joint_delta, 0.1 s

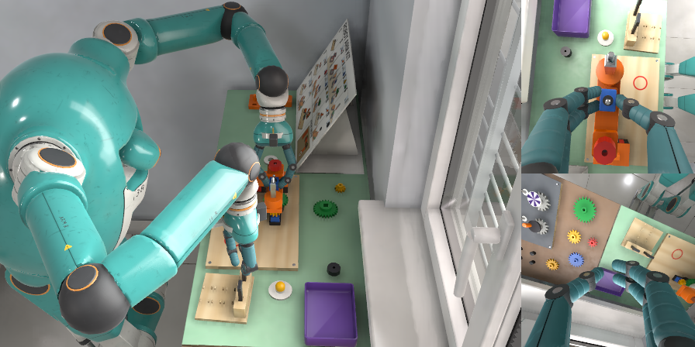R joints 83 85 -49 124 101 -96 -53, 398 -271 262, 0 0 -100, -40 92 0, 11, tips 0 -15 145, 12 13 146, -12 14 147. L joints 86 61 -66 116 -90 66 -108, 439 67 169, 2 -40 -92, -100 -1 -2, 16, tips 0 17 144, 12 -16 146, -12 -16 145. Torso joints 439. Base. Camera 494 -1020 1114, -6 76 -65, 100 6 -3

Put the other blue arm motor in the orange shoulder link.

R500500500500500500500501t500500500i500500500m500500500 L500500500500501500500503t500511505i500490504m500490504 B500500500
